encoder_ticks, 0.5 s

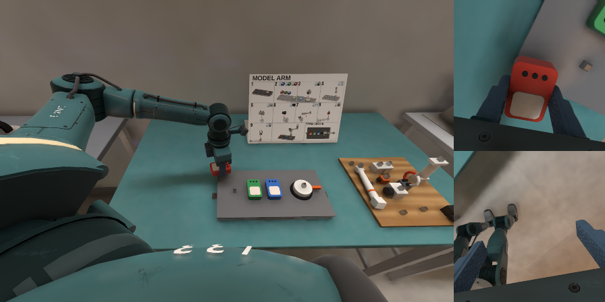R joints 49 87 -19 125 -73 115 -140, 296 -378 320, 0 0 -100, 0 -100 0, 110. L joints 82 56 -101 106 80 -74 7, 430 263 72, 0 0 -100, -70 -72 0, 46. Torso joints 484. Base. Head 31 45. Camera 99 41 552, 61 36 -71, 51 -86 0
2600,3043,1830,3472,1212,3354,458,110,2979,2687,896,3254,2963,1203,2132,46,484,0,0,2048,2396,2561

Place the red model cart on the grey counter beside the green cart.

2598,3046,1830,3473,1212,3350,457,110,2951,2628,914,3308,2926,1186,2796,43,484,0,0,2048,2395,2561
